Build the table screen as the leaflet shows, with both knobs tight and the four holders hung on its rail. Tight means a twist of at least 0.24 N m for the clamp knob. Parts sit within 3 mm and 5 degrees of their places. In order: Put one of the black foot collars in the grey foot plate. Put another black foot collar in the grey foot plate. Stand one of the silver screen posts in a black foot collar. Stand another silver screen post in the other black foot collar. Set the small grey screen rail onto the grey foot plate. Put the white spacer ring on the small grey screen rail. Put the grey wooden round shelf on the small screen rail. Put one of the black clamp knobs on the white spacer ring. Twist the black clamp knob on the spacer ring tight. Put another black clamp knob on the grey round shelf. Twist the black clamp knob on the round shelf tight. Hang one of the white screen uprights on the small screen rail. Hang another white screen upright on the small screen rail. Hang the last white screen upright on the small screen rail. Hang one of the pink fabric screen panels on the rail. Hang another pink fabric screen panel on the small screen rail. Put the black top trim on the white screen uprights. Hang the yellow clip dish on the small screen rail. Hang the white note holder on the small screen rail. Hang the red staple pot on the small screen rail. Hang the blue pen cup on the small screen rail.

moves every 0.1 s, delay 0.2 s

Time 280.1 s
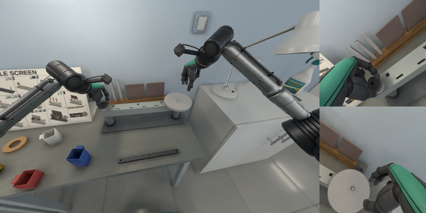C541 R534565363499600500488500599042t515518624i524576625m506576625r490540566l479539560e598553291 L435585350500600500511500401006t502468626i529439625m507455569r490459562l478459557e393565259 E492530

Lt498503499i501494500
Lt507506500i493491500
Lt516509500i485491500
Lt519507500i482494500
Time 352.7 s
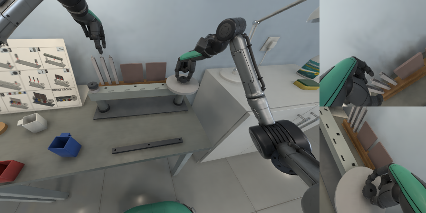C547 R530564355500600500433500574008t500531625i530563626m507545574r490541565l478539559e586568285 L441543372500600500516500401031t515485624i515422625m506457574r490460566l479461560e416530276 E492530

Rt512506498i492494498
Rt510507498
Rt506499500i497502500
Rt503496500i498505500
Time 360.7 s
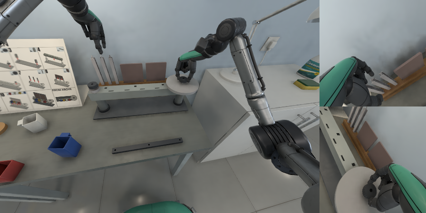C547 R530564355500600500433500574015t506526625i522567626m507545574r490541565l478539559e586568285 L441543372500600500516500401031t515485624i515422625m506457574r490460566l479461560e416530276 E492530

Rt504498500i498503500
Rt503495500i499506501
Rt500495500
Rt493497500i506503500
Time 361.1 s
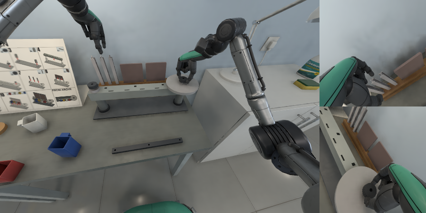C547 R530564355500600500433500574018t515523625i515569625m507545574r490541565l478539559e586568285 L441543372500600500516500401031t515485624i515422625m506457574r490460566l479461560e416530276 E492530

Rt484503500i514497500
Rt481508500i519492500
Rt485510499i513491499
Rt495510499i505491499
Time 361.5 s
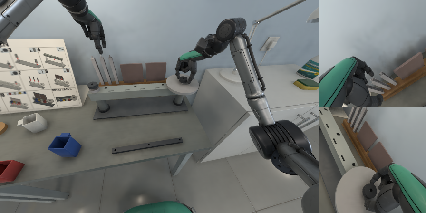C547 R530564355500600500433500574024t508520625i521573626m507545574r490541565l478539559e586568285 L441543372500600500516500401031t515485624i515422625m506457574r490460566l479461560e416530276 E492530

Rt503510500i497491499
Rt507510500i494491498
Rt508505501i495493499
Ri495495498
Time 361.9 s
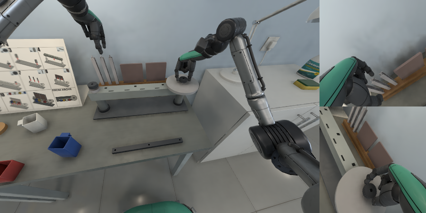C547 R530564355500600500433500574007t496531624i533562626m507545574r490541565l478539559e586568285 L441543372500600500516500401031t515485624i515422625m506457574r490460566l479461560e416530276 E492530

Rt508502500i494495498
Rt510502499i493496498
Rt512502499i492496498
Rt512503499i491496498
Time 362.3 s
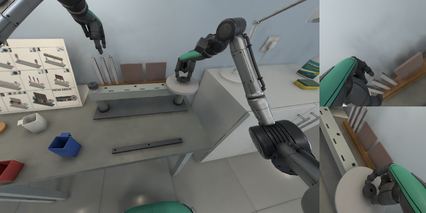C547 R530564355500600500433500574007t498531625i530563626m507545574r490541565l478539559e586568285 L441543372500600500516500401031t515485624i515422625m506457574r490460566l479461560e416530276 E492530

Rt513505498i491495498
Rt512506498i492494498
Rt510508498
Rt505499500i497501500
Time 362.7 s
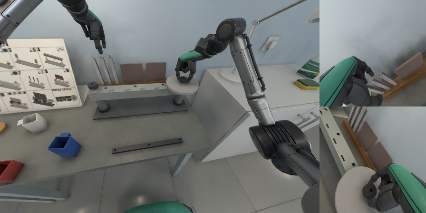C547 R530564355500600500433500574016t506526625i522567626m507545574r490541565l478539559e586568285 L441543372500600500516500401031t515485624i515422625m506457574r490460566l479461560e416530276 E492530

Rt504496500i499504500
Rt503495500i499505500
Rt497497500i503504500
Rt487501500i511500500
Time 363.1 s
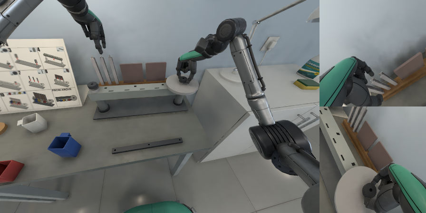C547 R530564355500600500433500574021t515522625i514570626m507545574r490541565l478539559e586568285 L441543371500600500516500401031t515485624i515422625m506457574r490460566l479461560e416530276 E492530

Rt481506500i517495500
Rt482510499i516491500
Rt491510499i509491500
Rt500510500i500491499
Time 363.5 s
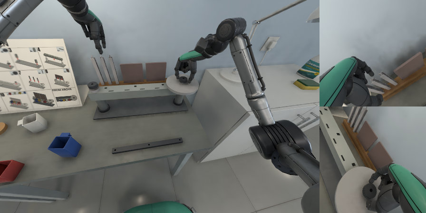C547 R530564355500600500433500574022t504521625i526572626m507545574r490541565l478539559e586568285 L441543372500600500516500401031t515485624i515422625m506457574r490460566l479461560e416530276 E492530

Rt507510500i495490498
Rt507509500i494491498
Rt508504501i495493499
Rt508503500i494494498
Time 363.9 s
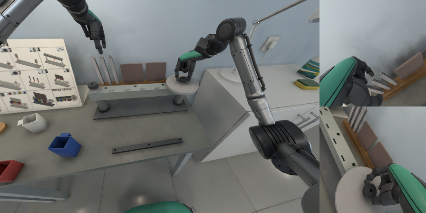C547 R530564355500600500433500574006t496532624i533562626m507545574r490541565l478539559e586568285 L441543372500600500516500401031t515485624i515422625m506457574r490460566l479461560e416530276 E492530

Rt509502500i493495498
Rt511502499i492496498
Rt512502499i491496498
Rt513503499i491495498
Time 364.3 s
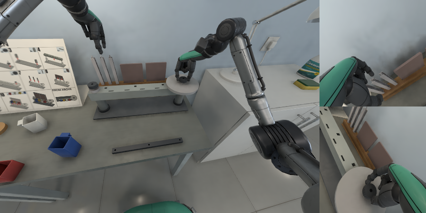C547 R530564355500600500433500574009t499531625i530564626m507545574r490541565l478539559e586568285 L441543372500600500516500401031t515485624i515422625m506457574r490460566l479461560e416530276 E492530

Rt513505499i492494498
Rt512506498i494493498
hold
Rt504496500i497503500
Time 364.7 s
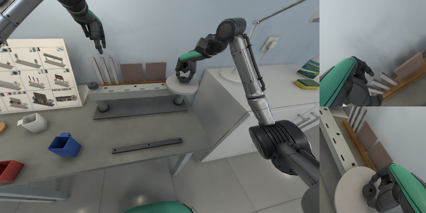C547 R530565355500600500433500574016t509526625i519568626m507545574r490541565l478539559e586568285 L441543372500600500516500401031t515485624i515422625m506457574r490460566l479461560e416530276 E492530

Rt503494500i499505500
Rt500494500i501505500
Rt492498500i508502500
R500500500t483504500i515497500
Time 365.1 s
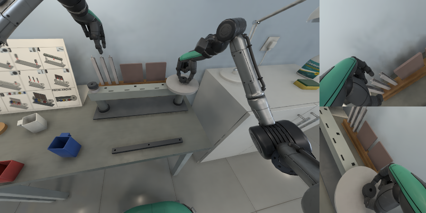C547 R530564354500600500433500574021t515522624i514571626m507545574r490541565l478539559e586568285 L441543371500600500516500401031t515485624i515422625m506457574r490460566l479461560e416530276 E492530

Rt481509500i518492500
Rt487510500i512491500
Rt496510499i503491499
Rt504510500i496490499
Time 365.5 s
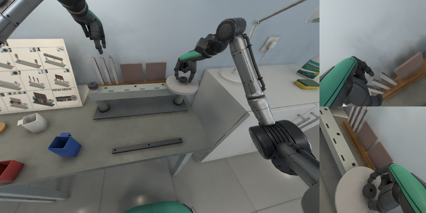C547 R530564355500600500433500574020t500523625i530570626m507545574r490541565l478539559e586568285 L441543372500600500516500401031t515485624i515422625m506457574r490460566l479461560e416530276 E492530

Rt508509500i494490498
Rt508504501i495493499
Rt508503500i495494498
Rt509502500i494495498
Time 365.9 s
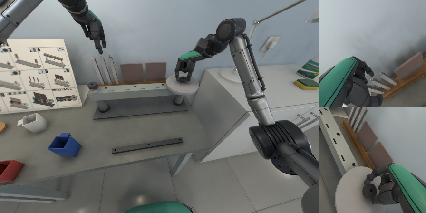C547 R530564355500600500433500574005t497533624i533562626m507545574r490541565l478539559e586568285 L441543372500600500516500401031t515485624i515422625m506457574r490460566l479461560e416530276 E492530

Rt510502500i492496498
Rt511502499i491496498
Rt512503499i491495498
Rt512504498i491494498
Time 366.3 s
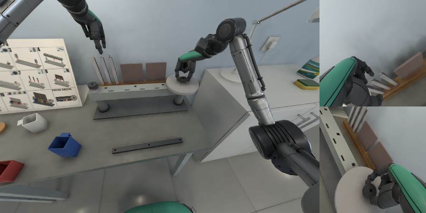C547 R530565355500600500433500574010t501530625i529564626m507545574r490541565l478539559e586568285 L441543372500600500516500401031t515485624i515422625m506457574r490460566l479461560e416530276 E492530

Rt511506498i492493498
Rt509507498
Rt504498500i497502500
Rt503495500i499505500
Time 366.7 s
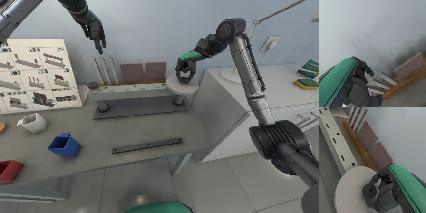C547 R530565355500600500433500574017t512525625i517568626m507545574r490541565l478539559e586568285 L441543372500600500516500401031t515485624i515422625m506457574r490460566l479461560e416530276 E492530

Rt501495500i499505500
Rt495497500i505503500
Rt486501500i513499500
Rt481507500i518494500
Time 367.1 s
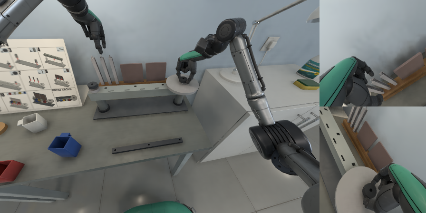C547 R530564355500600500433500574023t516521624i514572626m507545574r490541565l478539559e586568285 L441543371500600500516500401031t515485624i515422625m506457574r490460566l479461560e416530276 E492530

Rt484510499i515491500
Rt493510499i507491499
Rt502510500i499491499
Rt506509500i494490498
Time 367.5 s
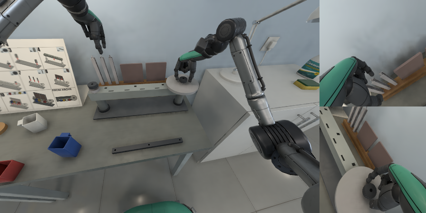C547 R530565355500600500433500574016t497525625i533568626m507545574r490541565l478539559e586568285 L441543372500600500516500401031t515485624i515422625m506457574r490460566l479461560e416530276 E492530

Rt508505501
Ri495495499
Rt508502500i495496498
Rt509502499i493497498
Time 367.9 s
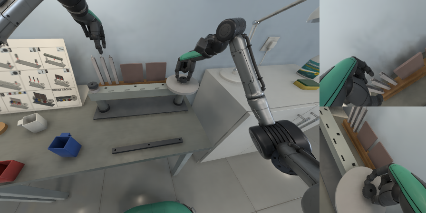C547 R530564355500600500433500574005t498533624i532561625m507545574r490541565l478539559e586568285 L441543372500600500516500401031t515485624i515422625m506457574r490460566l479461560e416530276 E492530

Rt511502499i492497498
Rt512502499i491496498
Rt512504499i491495499
Rt512506498i492494498
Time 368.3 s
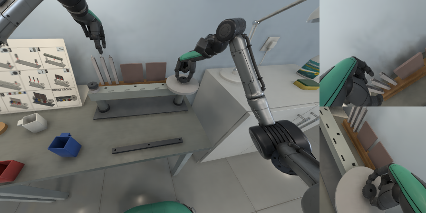C547 R530565355500600500433500574011t502529624i527565626m507545574r490541565l478539559e586568285 L441543372500600500516500401031t515485624i515422625m506457574r490460566l479461560e416530276 E492530

Rt510507498i494493498
Rt506499500i496501500
Rt503497500i498504500
Rt502495500i499506500
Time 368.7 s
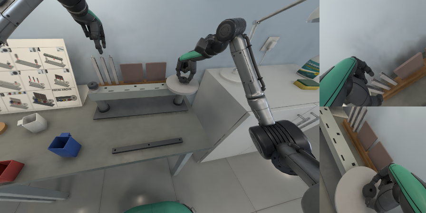C547 R530565355500600500433500574017t513524624i516568626m507545574r490541565l478539559e586568285 L441543372500600500516500401031t515485624i515422625m506457574r490460566l479461560e416530276 E492530

Rt498496500i502504500
Rt490499500i510501500
Rt482505500i516495500
Rt481510500i517491500
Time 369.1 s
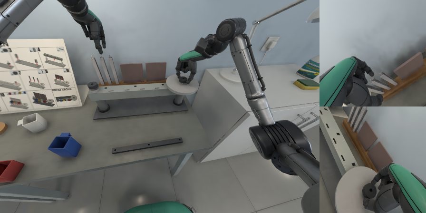C547 R530564355500600500433500574025t516519625i515573626m507545574r490541565l478539559e586568285 L441543372500600500516500401031t515485624i515422625m506457574r490460566l479461560e416530276 E492530

Rt489510499i510491500
Rt498510499i502491499
Rt506510500i496491498
Rt507509500i494491498
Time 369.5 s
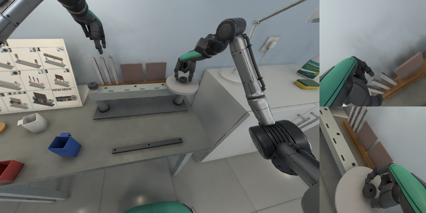C547 R530564355500600500433500574016t496525625i533567626m507545574r490541565l478539559e586568285 L441543372500600500516500401031t515485624i515422625m506457574r490460566l479461560e416530276 E492530

Rt507504501i495494499
Rt508503501i495495499
Rt509502500i494496498
Rt510502499i492496498
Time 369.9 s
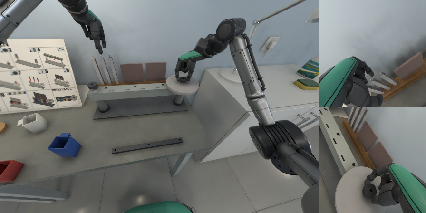C547 R530564355500600500433500574005t497533624i532561626m507545574r490541565l478539559e586568285 L441543372500600500516500401031t515485624i515422625m506457574r490460566l479461560e416530276 E492530

Rt512502499i491496498
Rt513503499i491496498
Rt513505498i491495498
Rt512507498i493493498
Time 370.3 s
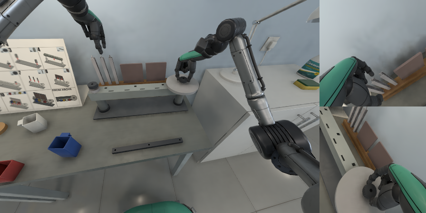C547 R530565355500600500433500574013t503527625i525566626m507545574r490541565l478539559e586568285 L441543372500600500516500401031t515485624i515422625m506457574r490460566l479461560e416530276 E492530

Rt509508498
Rt505498500i498502500
Rt503495500i499505500
Rt501495500i500505500
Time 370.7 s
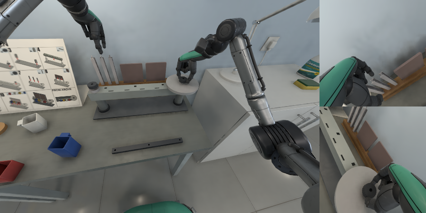C547 R530565355500600500433500574018t513524624i515568626m507545574r490541565l478539559e586568285 L441543372500600500516500401031t515485624i515422625m506457574r490460566l479461560e416530276 E492530

Rt493498500i506503500
R500500500t484503500i514498500
Rt480508500i518493500
Rt486510499i513491500
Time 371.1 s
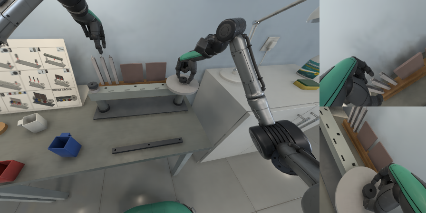C547 R530564355500600500433500574025t516519624i515573626m507545574r490541565l478539559e586568285 L441543372500600500516500401031t515485624i515422625m506457574r490460566l479461560e416530276 E492530

Rt495510499i505491499
Rt504510500i498491499
Rt507510500i495490498
Rt508505501i495493499
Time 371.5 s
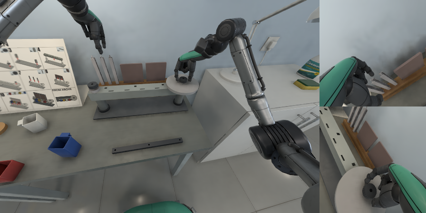C547 R530565355500600500433500574011t495529624i534564626m507545574r490541565l478539559e586568285 L441543372500600500516500401031t515485624i515422625m506457574r490460566l479461560e416530276 E492530

Ri494494498
Rt508503500i493495498
Rt510502499i493495498
Rt512502499i492496498
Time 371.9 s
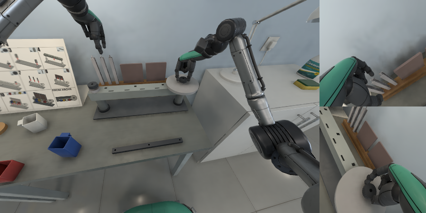C547 R530565355500600500433500574007t498532625i533562626m507545574r490541565l478539559e586568285 L441543372500600500516500401031t515485624i515422625m506457574r490460566l479461560e416530276 E492530

Rt513503499i491495498
Rt513504499i491494498
Rt512505498i492493498
Rt510506498
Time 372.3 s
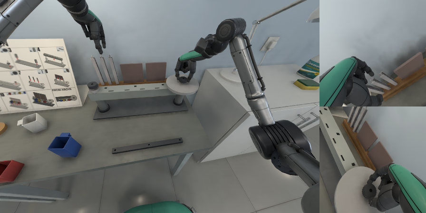C547 R530565355500600500433500574013t505528624i524567626m507545574r490541565l478539559e586568285 L441543372500600500516500401031t515485624i515422625m506457574r490460566l479461560e416530276 E492530

Rt506498500i497501500
Rt504495500i499504500
Rt503494500i499505500
Rt497496500i503504500
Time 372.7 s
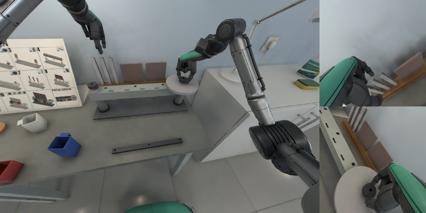C547 R530565355500600500433500574017t513525624i515568626m507545574r490541565l478539559e586568285 L441543371500600500516500401031t515485624i515422625m506457574r490460566l479461560e416530276 E492530

Rt488500500i511500500
Rt481506500i517495500
Rt482510500i516491500
Rt491510500i509491500
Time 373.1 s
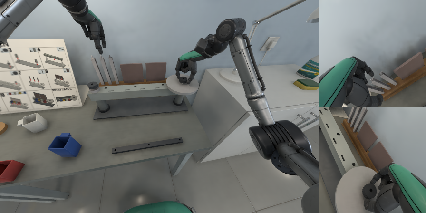C547 R530565355500600500433500574025t514519624i517573626m507545574r490541565l478539559e586568285 L441543372500600500516500401031t515485624i515422625m506457574r490460566l479461560e416530276 E492530

Rt500510500i500491499
Rt507510500i495490498
Rt507509500i494491498
Rt507504500i495494498
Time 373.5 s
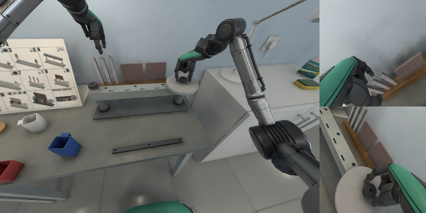C547 R530565355500600500433500574009t495530624i534563626m507545574r490541565l478539559e586568285 L441543372500600500516500401031t515485624i515422625m506457574r490460566l479461560e416530276 E492530

Rt508502500i494495498
Rt510502500i493495498
Rt511502499i492496498
Rt511503499i491496498
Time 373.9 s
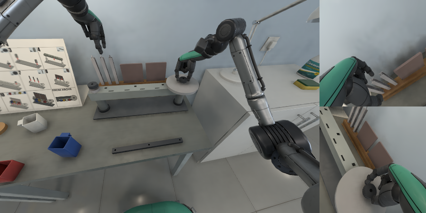C547 R530565355500600500433500574007t499532624i531563626m507545574r490541565l478539559e586568285 L441543372500600500516500401031t515485624i515422625m506457574r490460566l479461560e416530276 E492530

Rt512504499i491495498
Rt512505498i492494498
R500499499t511506498i494493498
hold
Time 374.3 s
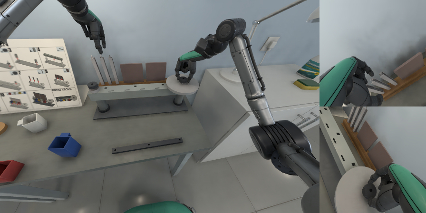C547 R530565355500600500433500574015t507526625i522568626m507545574r490541565l478539559e586568285 L441543372500600500516500401031t515485624i515422625m506457574r490460566l479461560e416530276 E492530

Rt503497500i497503500
Rt502495500i498506500
Rt499495500i500505500
Rt491498500i508502500
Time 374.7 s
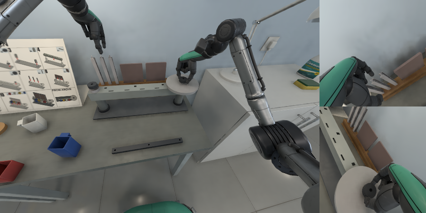C547 R530565355500600500433500574018t515524624i515569625m507545574r490541565l478539559e586568285 L441543371500600500516500401031t515485624i515422625m506457574r490460566l479461560e416530276 E492530

Rt484503500i516496500
Rt481508500i518492500
Rt487510499i511491500
Rt496510500i503491500
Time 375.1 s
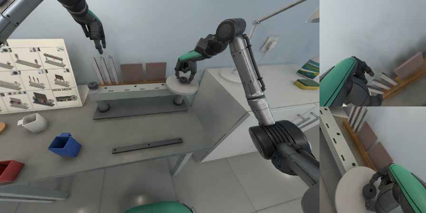C547 R530565355500600500433500574024t510520624i519573626m507545574r490541565l478539559e586568285 L441543372500600500516500401031t515485624i515422625m506457574r490460566l479461560e416530276 E492530

Rt505510500i497491499
Rt508510500i495491498
Rt507505500i495494498
Rt507503500
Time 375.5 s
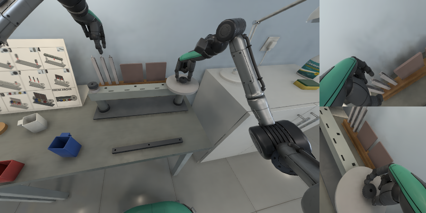C547 R530565355500600500433500574008t495530624i533562626m507545574r490541565l478539559e586568285 L441543372500600500516500401031t515485624i515422625m506457574r490460566l479461560e416530276 E492530

Rt508502500i494496498
Rt510501499i493497498
Rt511502499i491497498
Rt512503499i491496498
